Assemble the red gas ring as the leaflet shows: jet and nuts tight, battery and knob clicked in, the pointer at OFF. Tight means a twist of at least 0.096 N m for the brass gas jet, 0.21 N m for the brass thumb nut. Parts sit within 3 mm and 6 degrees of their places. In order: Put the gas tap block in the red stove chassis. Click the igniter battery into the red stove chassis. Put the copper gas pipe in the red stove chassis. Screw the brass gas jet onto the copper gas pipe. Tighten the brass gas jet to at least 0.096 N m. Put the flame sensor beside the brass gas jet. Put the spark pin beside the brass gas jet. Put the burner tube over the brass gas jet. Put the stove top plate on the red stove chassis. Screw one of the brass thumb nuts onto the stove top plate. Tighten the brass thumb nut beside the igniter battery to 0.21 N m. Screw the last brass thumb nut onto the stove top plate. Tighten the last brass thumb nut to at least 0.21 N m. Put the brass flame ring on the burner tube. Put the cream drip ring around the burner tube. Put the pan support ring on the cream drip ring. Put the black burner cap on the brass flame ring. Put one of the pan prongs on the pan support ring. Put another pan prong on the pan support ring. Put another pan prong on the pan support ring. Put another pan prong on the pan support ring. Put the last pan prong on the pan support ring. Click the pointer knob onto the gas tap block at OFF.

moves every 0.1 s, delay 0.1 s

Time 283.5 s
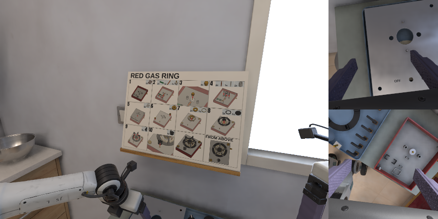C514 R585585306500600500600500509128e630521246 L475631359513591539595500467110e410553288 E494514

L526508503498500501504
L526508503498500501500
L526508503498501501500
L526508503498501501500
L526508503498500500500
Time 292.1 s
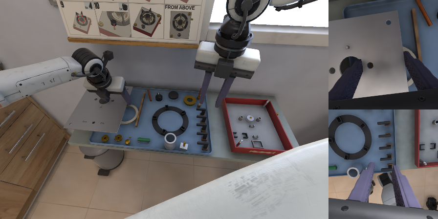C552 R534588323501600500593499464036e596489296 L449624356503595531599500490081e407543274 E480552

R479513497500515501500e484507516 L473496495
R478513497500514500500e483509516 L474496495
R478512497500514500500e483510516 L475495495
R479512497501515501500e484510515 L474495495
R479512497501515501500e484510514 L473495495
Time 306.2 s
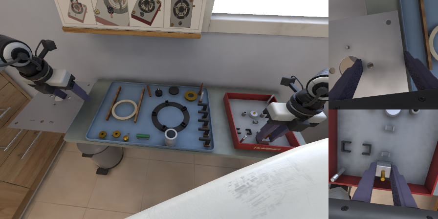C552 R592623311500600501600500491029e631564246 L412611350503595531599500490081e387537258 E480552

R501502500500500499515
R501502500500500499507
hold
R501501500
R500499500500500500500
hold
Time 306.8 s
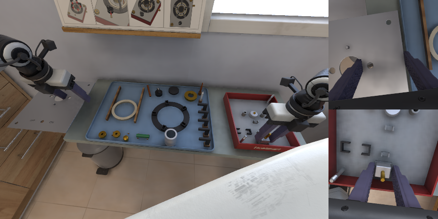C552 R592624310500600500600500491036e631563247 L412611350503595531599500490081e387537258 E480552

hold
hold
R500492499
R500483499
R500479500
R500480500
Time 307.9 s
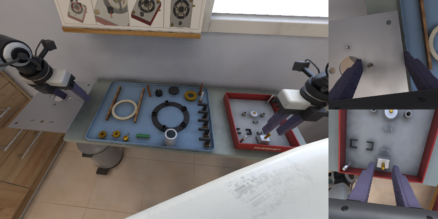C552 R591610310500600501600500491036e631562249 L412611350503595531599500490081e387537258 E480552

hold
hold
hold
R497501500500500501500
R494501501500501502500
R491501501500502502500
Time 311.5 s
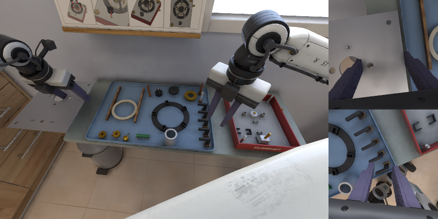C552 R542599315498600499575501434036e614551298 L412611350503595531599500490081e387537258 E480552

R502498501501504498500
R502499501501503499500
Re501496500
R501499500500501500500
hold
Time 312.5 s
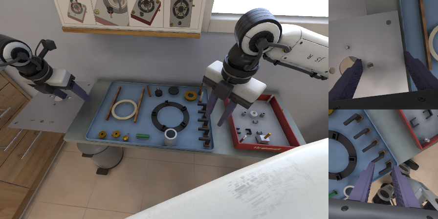C552 R538599316500600500565500424036e612549301 L412611350503595531599500490081e387537258 E480552

R461508501500516500506e465501525
R461507500500516501500e466498522
R461507500501517501500
R461507500501517501500e465500517
R461508500500516501500e465494515
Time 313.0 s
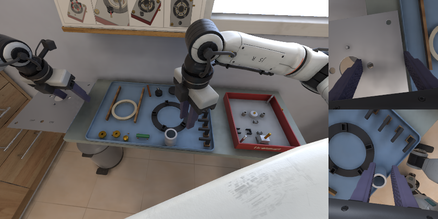C552 R516603316501600500538500408032e592552315 L412611350503595531599500490081e387537258 E480552

R462507501500516501500
R462507500500516501500
R462508500500516500500
R463508501501515500500
R470509500501512501500
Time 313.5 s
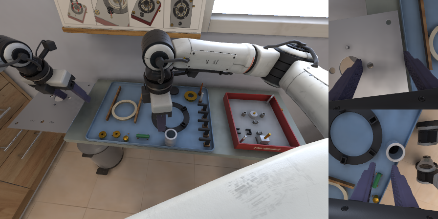C552 R493608316501600499506499400032e567553322 L412612350503595531599500490081e387537258 E480552

R478512500501508501500
R482514500500506501500
R482514500500505501500
R482514500500505501500
R483512501501505501500
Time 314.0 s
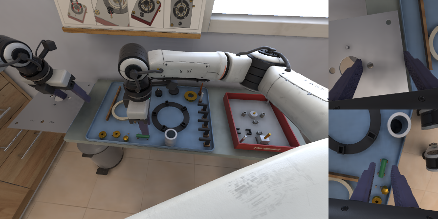C552 R483615317501600499494499400032e558556322 L412612350503595531599500490081e387537258 E480552

R490507500
R497503500500501500500
hold
hold
R499502500501500506496
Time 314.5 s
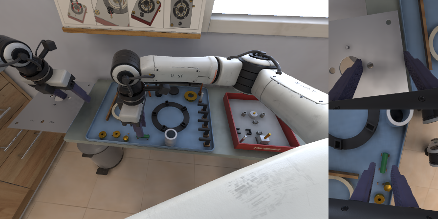C552 R479618317500600499490500401032e554558321 L412612350503595531599500490081e387537258 E480552

R499504500502500511500
R499505500501500513500
R498505500501500513500
R498505500501500513500
R499505500501500513500
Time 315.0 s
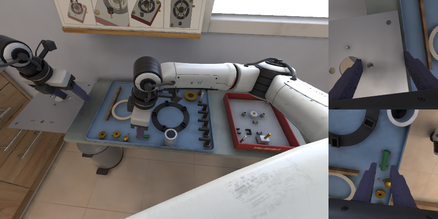C552 R478620317478597502490500401028e568563319 L412612350503595531599500490081e387537258 E480552

R499504500501501513500
R499504500501501513500
R499505500501500513500
R498506500501500512500
R499506500501500507500
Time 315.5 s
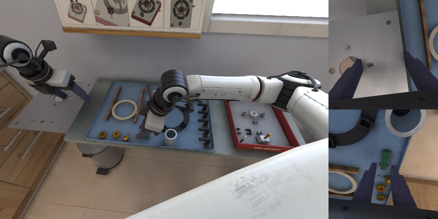C552 R478623317457590504489499401028e581567314 L412612350503595531599500490081e387537258 E480552

R500506500
R500506499
R500507500
R500507500
R500506500
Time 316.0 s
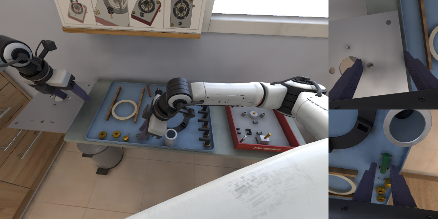C552 R477627317454588505489500401028e584570312 L412612350503595531599500490081e387537258 E480552

R500504499
hold
hold
hold
R500500500500500500472
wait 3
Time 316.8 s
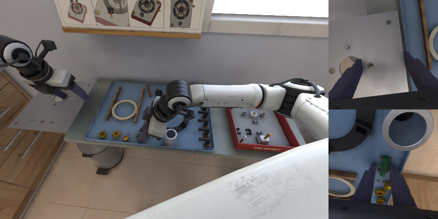C552 R477628317454589505489500401028e584570311 L412612350503595531599500490081e387537258 E480552

hold
hold
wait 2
R501496500
R501492500
R500491500
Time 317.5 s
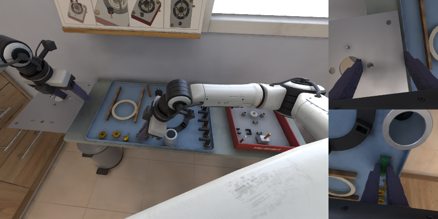C552 R478626317454588505489500401012e584569312 L412612350503595531599500490081e387537258 E480552

R500491500
R501486502
R502480504
R503479503e503487506
R503479503
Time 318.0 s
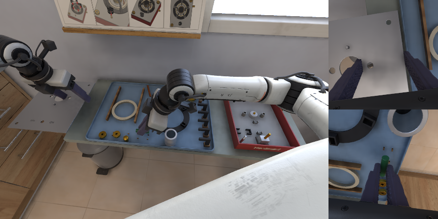C552 R478619318454588505489500401012e584567313 L412612350503595531599500490081e387537258 E480552

R502479503
R504480504
R515485505
R526490506
R531492507
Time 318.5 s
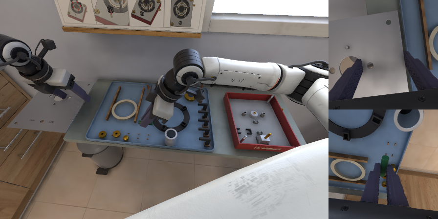C552 R483609320454589505489500401012e587560314 L412611350503595531599500490081e387537258 E480552

R533494506
R541497504
R549500501
R553500500
R554500500
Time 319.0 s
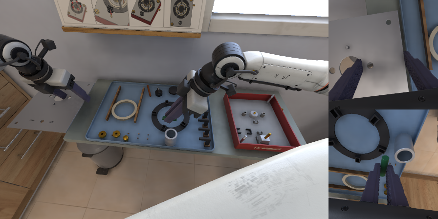C552 R509607322453588505489500401012e613552300 L412611350503595531599500490081e387537258 E480552

R553500500500499500500
R553500499
R554500499
R553500499
R553501500499499500500
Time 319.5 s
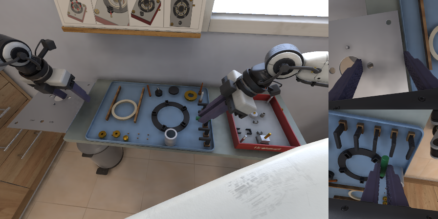C552 R538607322453588505490500401012e630535276 L412611350503595531599500490081e387537258 E480552

R553501500
R554500499e508478464
R552500499
R542504499
R532510498
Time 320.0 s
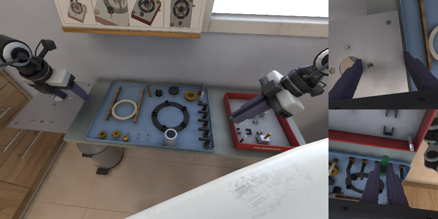C552 R565608322452588504491499400012e634524258 L412611350503595531599500490081e387537258 E480552

R528512498
R526511498
R516512498500500499500
R505513499
R500513500
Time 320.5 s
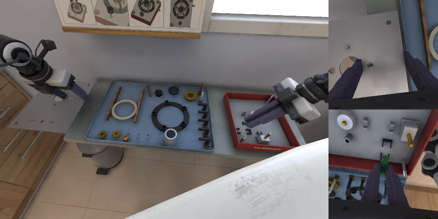C552 R576614321453588504491499400012e634522256 L412611350503595531599500490081e387537258 E480552

R500513500
R500514499
R500512500
R500507500
hold
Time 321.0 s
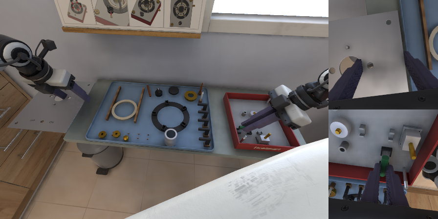C552 R575621321453588504491499400012e634524258 L412611350503595531599500490081e387537258 E480552

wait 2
R500501499
R500503499
R500504499
R500504500
R500503499
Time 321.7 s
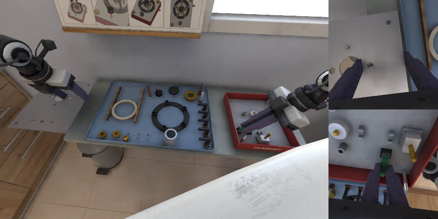C552 R575622320454588504491499400012e634524259 L412611350503595531599500490081e387537258 E480552

R500503499
hold
hold
R500500500
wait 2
R500501499
R500503499
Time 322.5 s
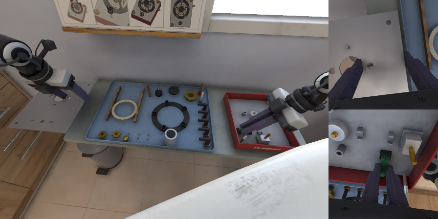C552 R575623320454588504491499400012e634524259 L412611350503595531599500490081e387537258 E480552

R500504500
R500504500
R500504500
R500504499
R500504499
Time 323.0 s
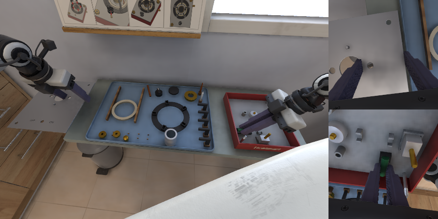C552 R575624320453588504491500400012e634525260 L412611350503595531599500490081e387537258 E480552

hold
hold
hold
R500503500
R500504500
